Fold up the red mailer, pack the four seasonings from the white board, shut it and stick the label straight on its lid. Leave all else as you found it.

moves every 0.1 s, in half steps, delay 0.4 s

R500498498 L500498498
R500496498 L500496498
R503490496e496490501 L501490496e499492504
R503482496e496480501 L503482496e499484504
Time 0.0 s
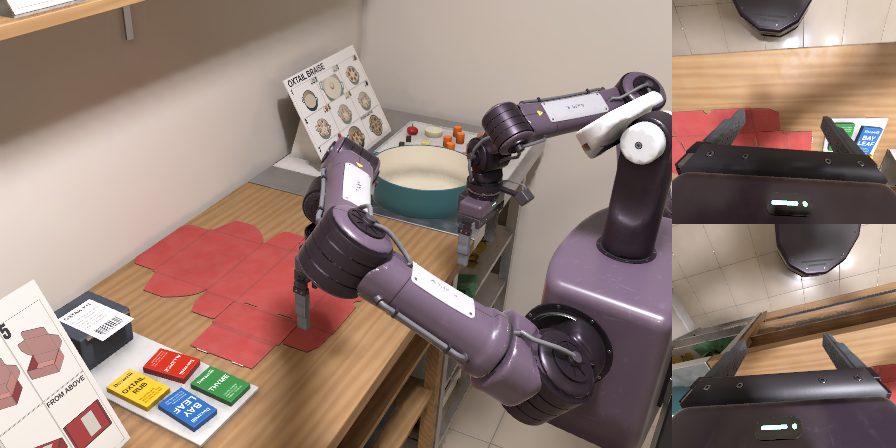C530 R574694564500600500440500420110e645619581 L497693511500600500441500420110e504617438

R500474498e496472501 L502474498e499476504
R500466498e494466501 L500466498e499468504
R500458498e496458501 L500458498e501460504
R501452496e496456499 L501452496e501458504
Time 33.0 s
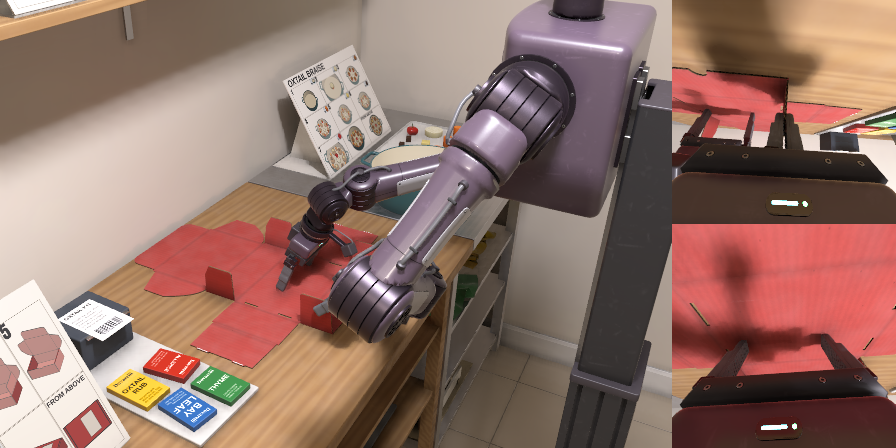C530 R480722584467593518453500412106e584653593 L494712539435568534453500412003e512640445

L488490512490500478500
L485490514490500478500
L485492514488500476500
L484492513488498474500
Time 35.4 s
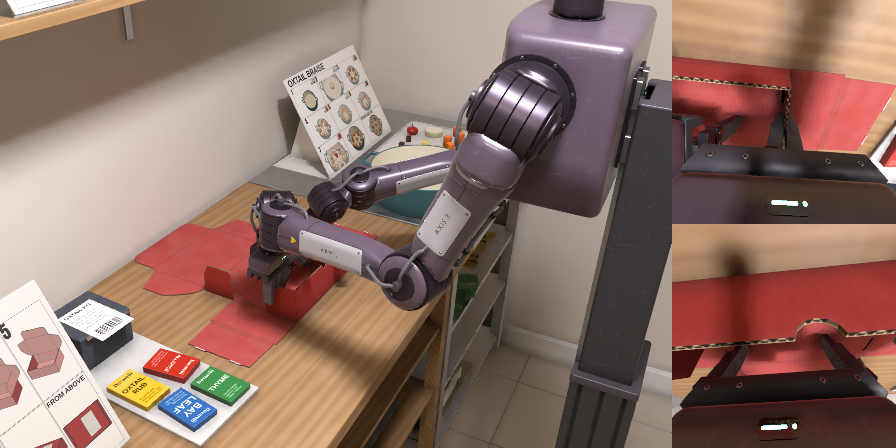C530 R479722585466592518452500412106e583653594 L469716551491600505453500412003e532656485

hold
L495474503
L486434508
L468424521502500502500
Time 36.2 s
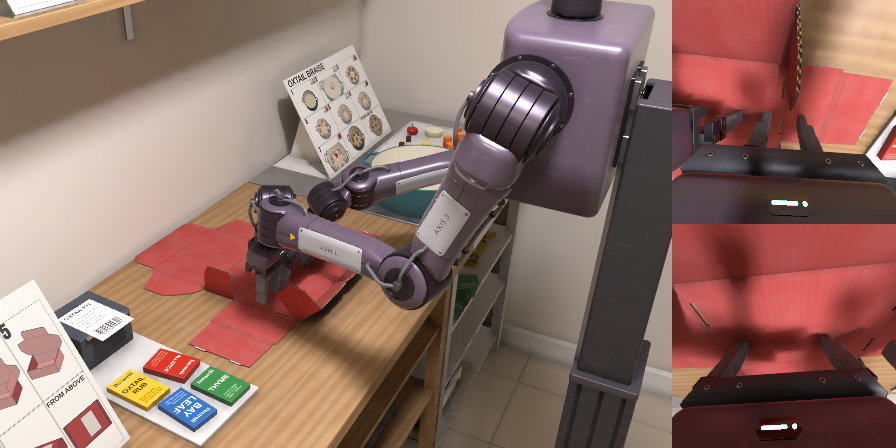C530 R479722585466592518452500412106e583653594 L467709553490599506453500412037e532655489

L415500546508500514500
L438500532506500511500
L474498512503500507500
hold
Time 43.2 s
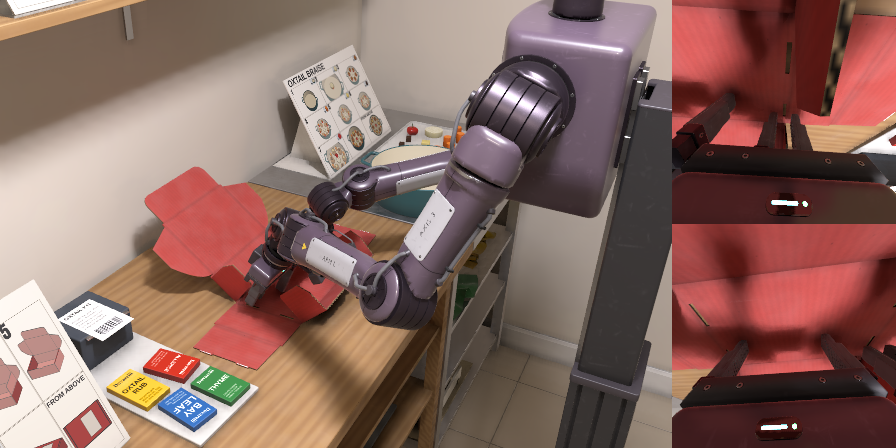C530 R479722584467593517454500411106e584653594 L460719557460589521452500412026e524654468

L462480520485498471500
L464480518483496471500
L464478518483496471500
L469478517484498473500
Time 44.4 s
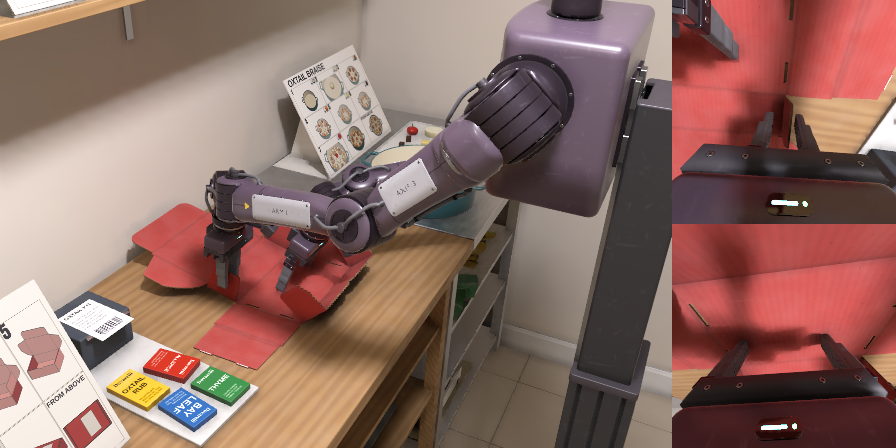C530 R479722584467593517453500412106e584653594 L447712562492600504455500410031e512640499

L476516512503500505500
L485508506
hold
hold
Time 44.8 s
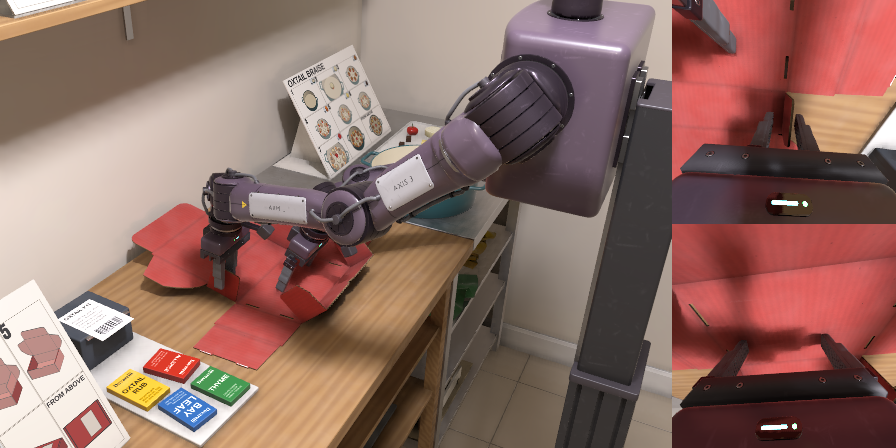C530 R479722584467593518453500412106e584653594 L444714564491600504455500411031e509637501

L502500500500500500494
hold
L502498500
L502498498500500500494
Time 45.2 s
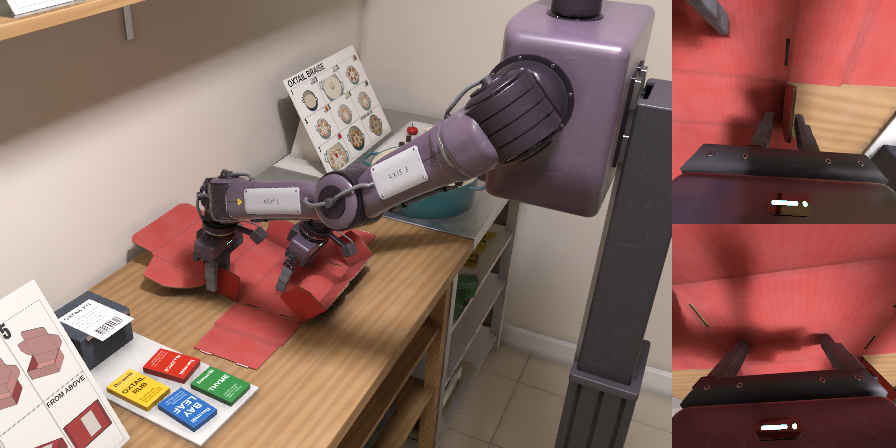C530 R479722584467593518453500412106e584653594 L441716565489599506455500411031e507633504

L502500498500498500494
L502500500500500500494
L502498500500500500494
L502498500500500500494
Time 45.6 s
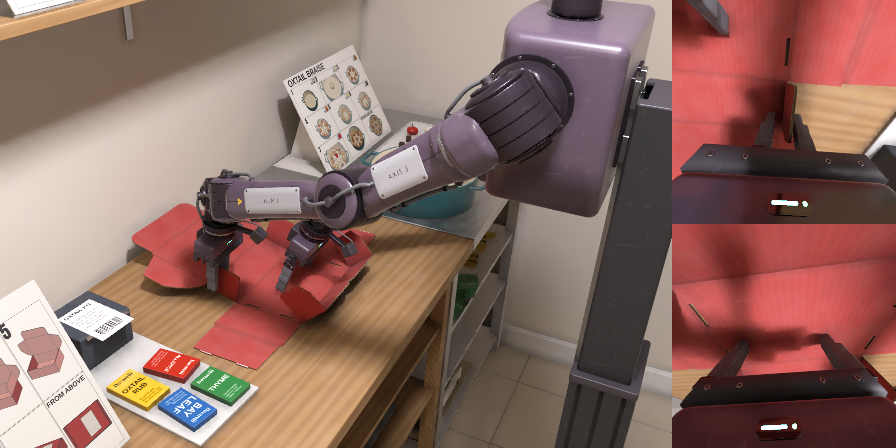C530 R479722584467593518453500412106e584653594 L440716565489599506455500411022e507633504

L502500498500500500496
L502498498500500500497
L502498498500500500497
hold
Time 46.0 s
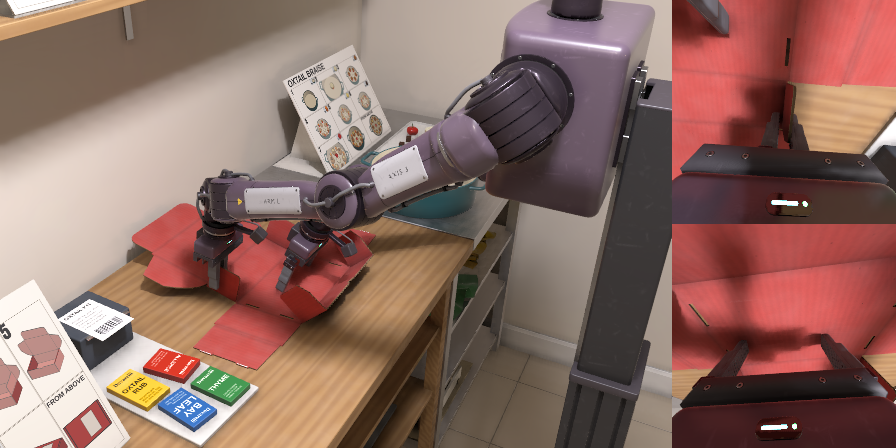C530 R479722584467593518453500412106e584653594 L440716565489599506456500410010e507633504

L502498498500500502500
L511490494503500507500
L522482488504500511497
L531480483506500511500
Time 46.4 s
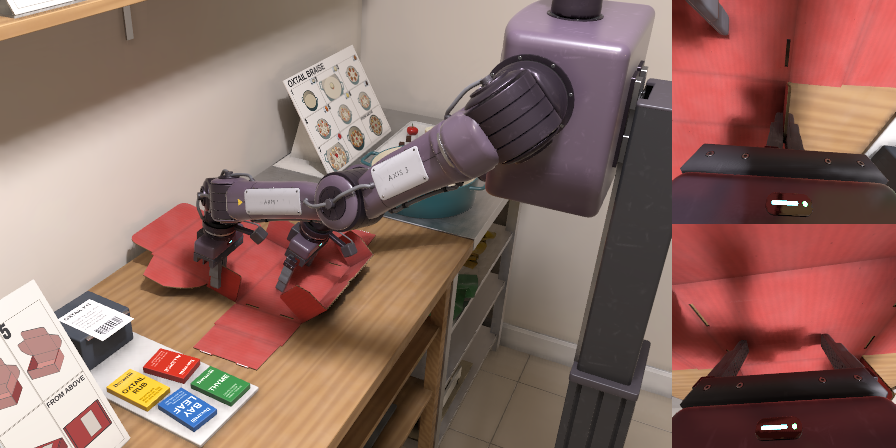C530 R479722584467593518453500412106e584653594 L441716565489599506456501410003e507633504

L538480482506500511500e527542448
L540486482504502511504
L539490484505502509500
L541496487505502509500
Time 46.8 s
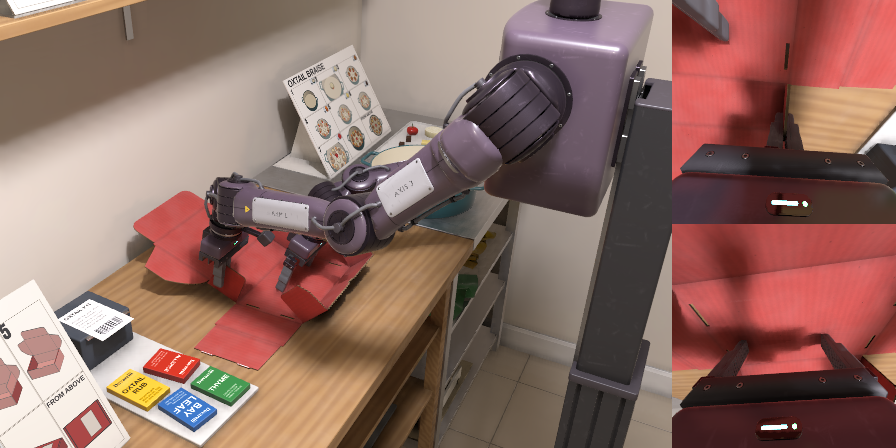C530 R479722584467593517453500412106e584653594 L443714564482598509456500410003e511640497

L541502487502504511500
L541510487502506511500
L541518487505504509500
L541528487503504509500
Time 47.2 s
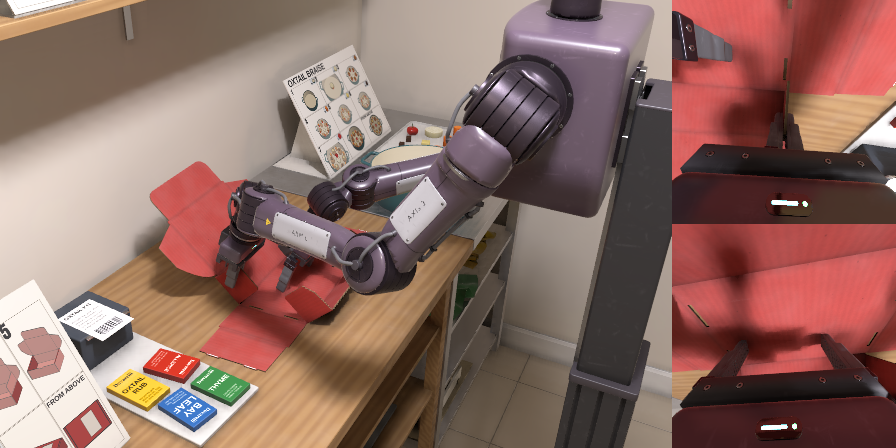C530 R480722584467593517454500411106e584653594 L450712560472595514458501409003e518650484

L537532488501504508500
L526532492
L514528498
hold
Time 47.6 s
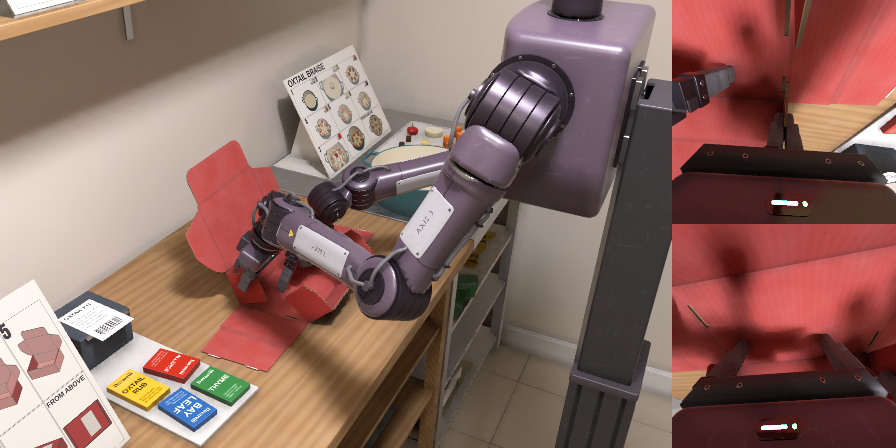C530 R480722584467593517453500412106e584653594 L457713556460589520457500410003e522653468

L505520505498502498500
L503518505
hold
R503510507500500498460 L501516504499504496490
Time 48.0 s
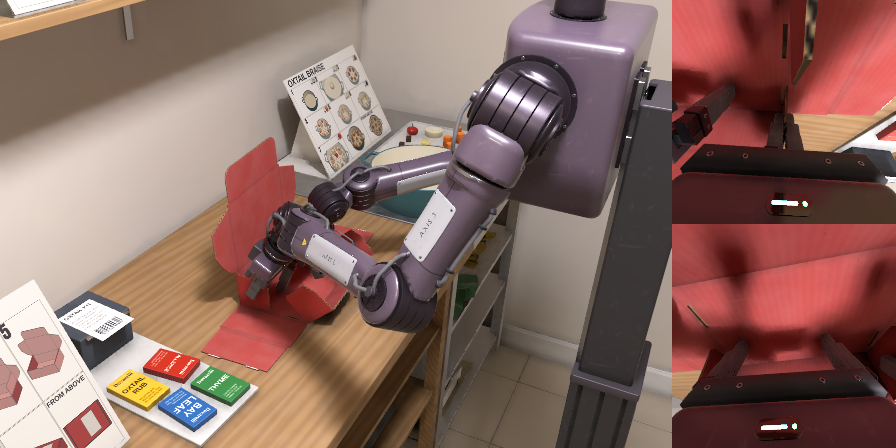C530 R480722584466593518453500412106e583653594 L460715555458588521457500410003e523653465

R511474504500496498460 L501512504
R522432504500490500460 L501508504498502498500
R524406502504476511500 L504506501
R530408503509460518460
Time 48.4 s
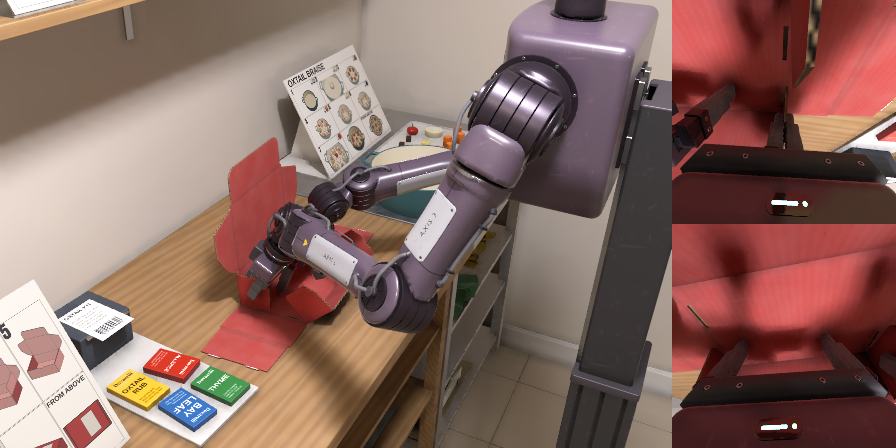C530 R480722584467593518453500412106e583653594 L460715555458588520457500410003e523653465

R532430505516448515460
R531452509525442508460
R533464512530440503466e527476557
R534464514531442499500e521474554
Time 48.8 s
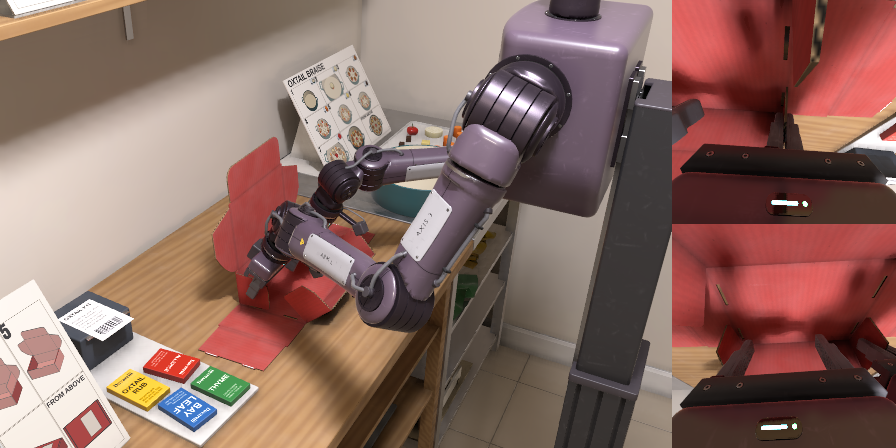C530 R484708584460591514466500406082e591655596 L460715556459589521456500410003e523653465

R538466517531444495500
R542468517532446489500
R540478517532448481500
R536488516526454476500
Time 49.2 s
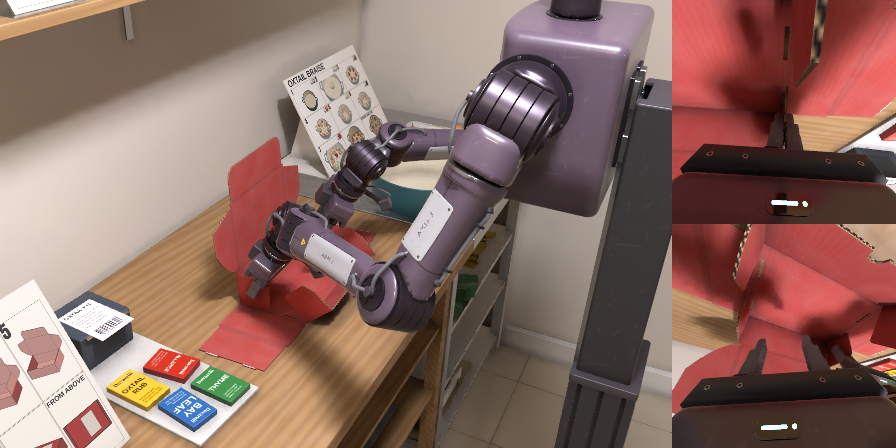C530 R492696587449585511515521403036e602651611 L460715556459589521456500410003e523653465

R524494512518470479500
R513500508509484483500e461500489
R510502504506490487500e462494498
R503496496504490489500e458476519
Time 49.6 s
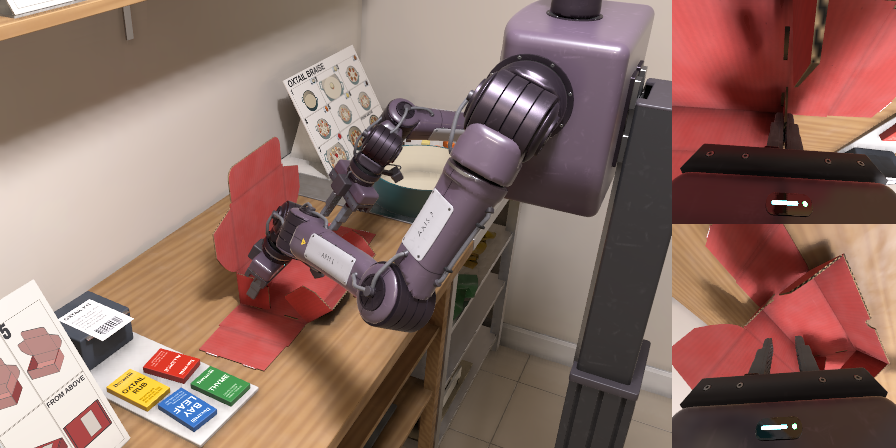C530 R499692591453588511549536421032e603648614 L460715556459589521456500410003e523653465

R501494494504488490500e447432564
R511502508504490487500e449408583
R520506516505492485500e460428554
R517504509505488483500e454434535
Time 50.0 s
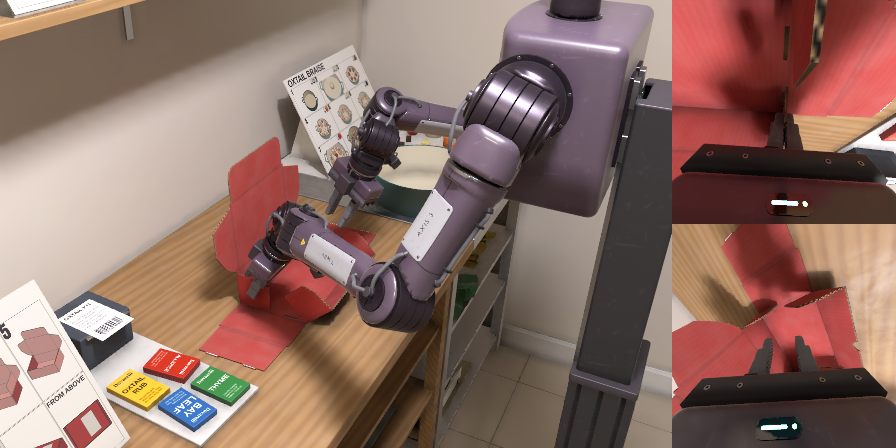C530 R502692592462592512564535431032e596648613 L460715556459589521456500410003e523653465

R517504505504484474500e436414532
R519504509505482468500e429404523
R518512511505478470500e440420508
R520526512506472479500e463446504
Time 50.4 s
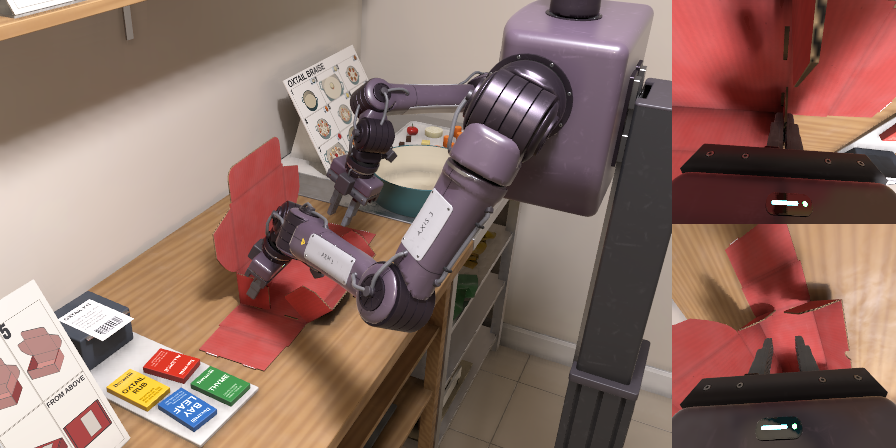C530 R504692594472595513574530440032e583629627 L460715556459589521456500410003e523653465

R518538511504472487500e480468501
R511540508501484492500e486484498
R499532504e485490493
R483514507e481484493
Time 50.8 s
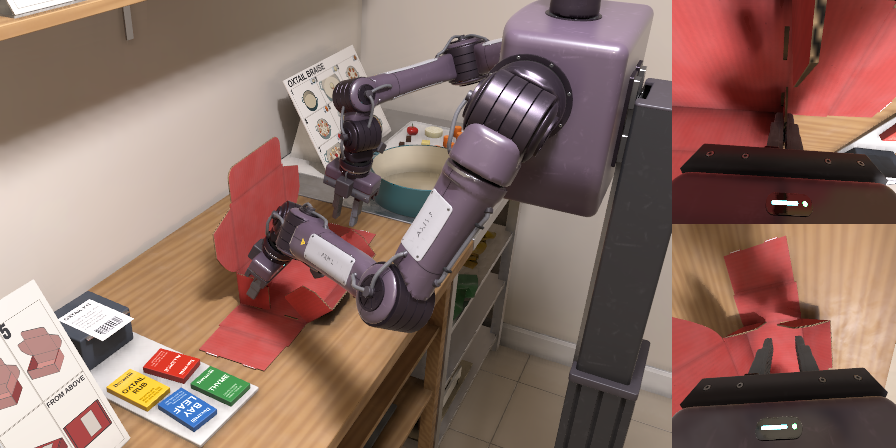C530 R508696596490598515588516455032e571612631 L460715556459589521456500410003e523653465

R472514511
R467516515498500498500
R467518515497502493500
R467520515495502491500
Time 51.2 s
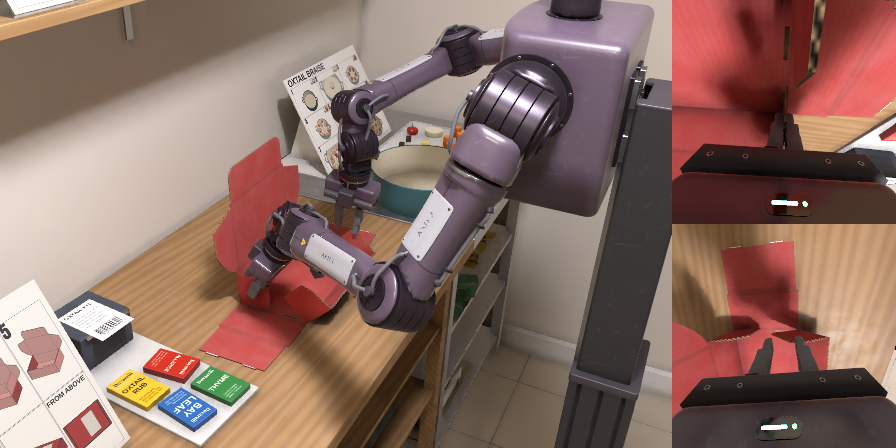C530 R507701599492599515591513462031e568608630 L460715556459589521456500410003e523653465

R467524513494502489500
R470528511494502489500
R476524508495502491500
hold
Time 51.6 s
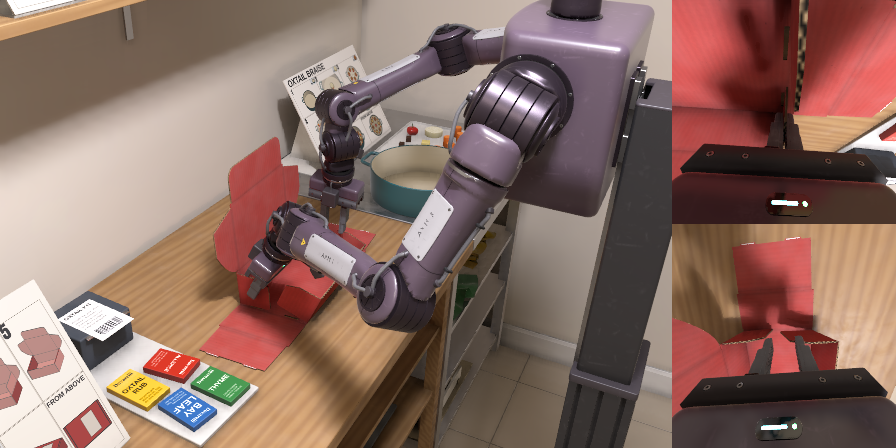C530 R500703602496599514592509461032e564608627 L460715556459589521456500410003e523653465

R500510500498500500500
hold
R502510500500500500500
hold
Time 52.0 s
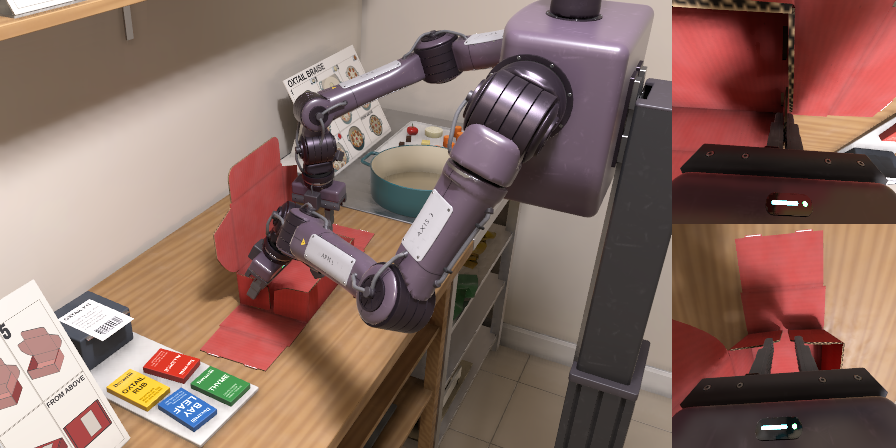C530 R494706604504599510592500460031e556609618 L460715555459589521456500410003e523653465

hold
hold
L502506500498500498528
hold
hold
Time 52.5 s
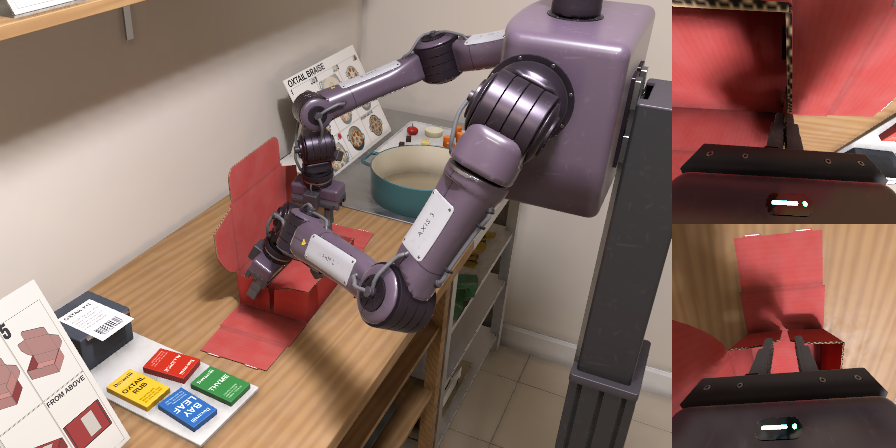C530 R494706604504599510592500460031e555609617 L460715555459589521456500410003e523653465

hold
hold
R502510498
hold
hold
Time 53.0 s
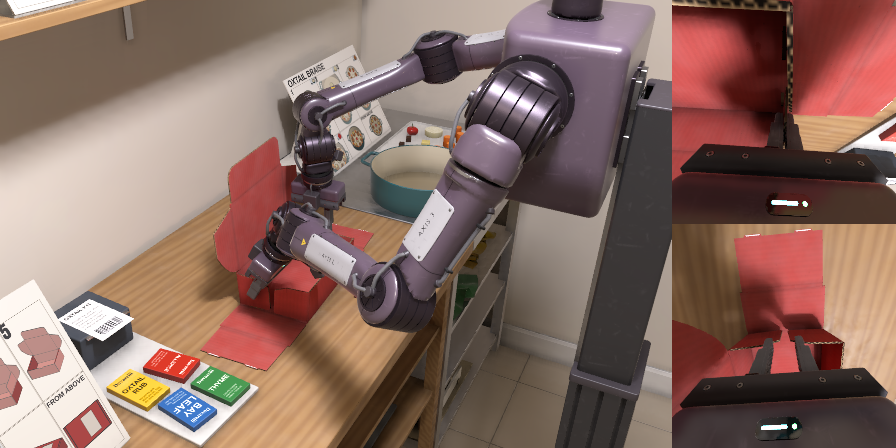C530 R494706604504599510592500460031e555609617 L460715555459589521456500410005e523653465

L502492500
L502458500
L500424498500500502536
L495420479503496509500
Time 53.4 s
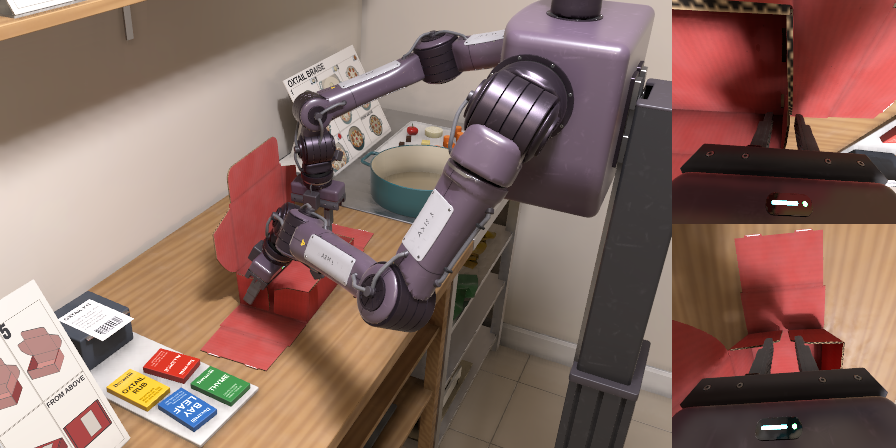C530 R494706604504599510592500460031e555609618 L460716555459589520456500410031e523653466

L489434456504492515500
L485462431506492515500
L482486414508494514500e503476409
L483496406507494507500e513474411
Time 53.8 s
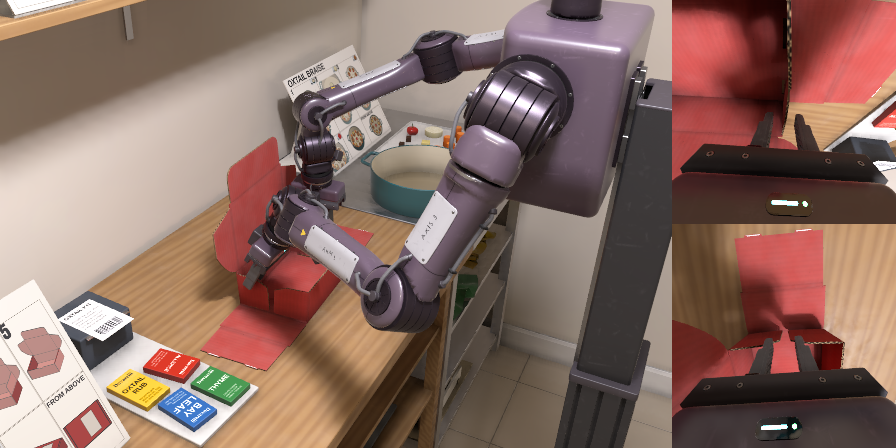C530 R494706604504599510592500460031e556609618 L460705555458588521456500410031e525654465

L485500408506496503500
R502510498 L490516417507500497500
L493536432505502493500
L497564459500502486500
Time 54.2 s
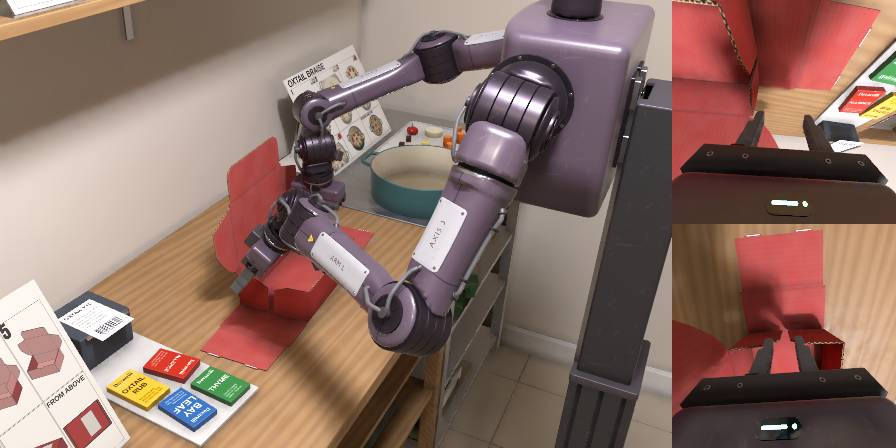C530 R494706604504599510592500460031e556609618 L457697538448582522461500408063e526651449

L500582486499504484500
L502554500500504490500
hold
hold
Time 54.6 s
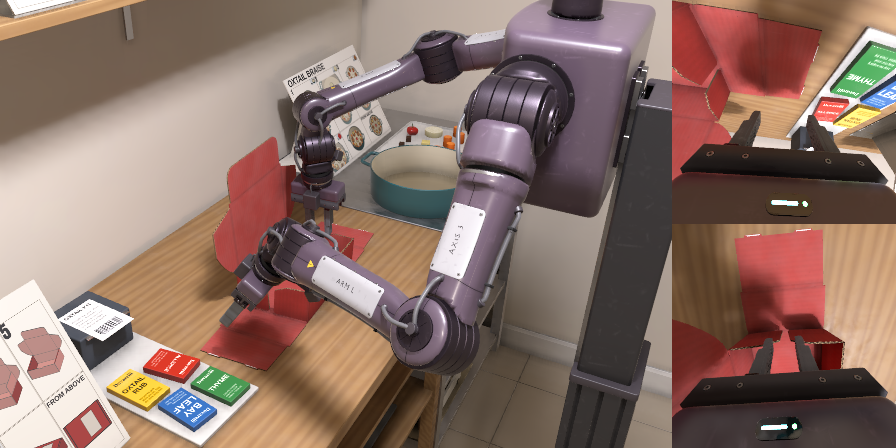C530 R494706604504599510592500460031e555609617 L455706520453584525461506408067e533647436

hold
hold
hold
L499500504
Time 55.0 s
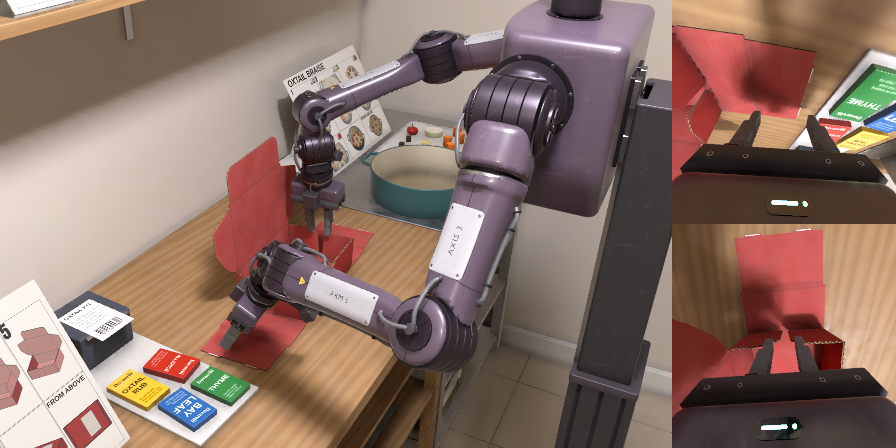C530 R494706604504599510592500460031e555609617 L455713520457586526460508409067e533648438

hold
L502498502
hold
hold
hold
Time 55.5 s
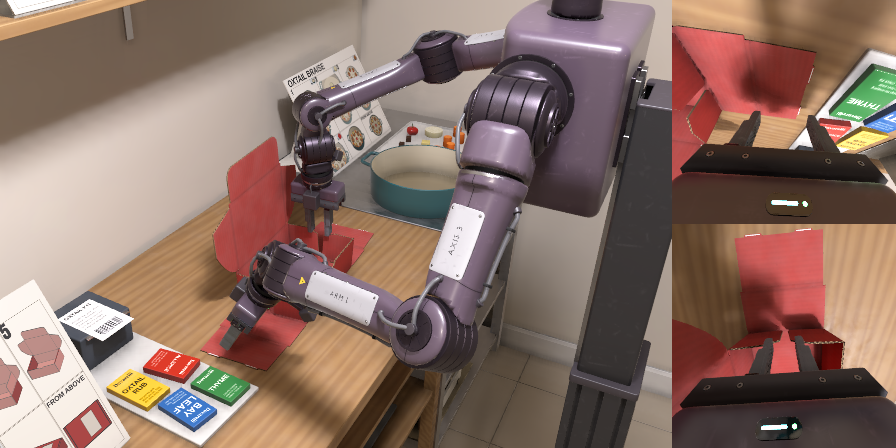C530 R494706604504599510592500460031e555609617 L455713521457586526460508409067e533648438

L502520500
L502542502
L500540502
L500528502
L502518502
L504512503
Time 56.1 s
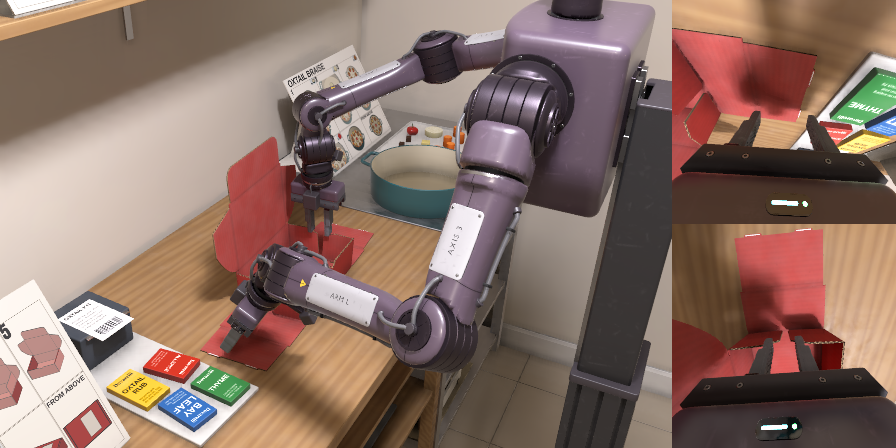C530 R494706604504599510592500460031e555609617 L455716521457586526460507409067e533649438

L503510505
L505506509
L508506515
L510506522
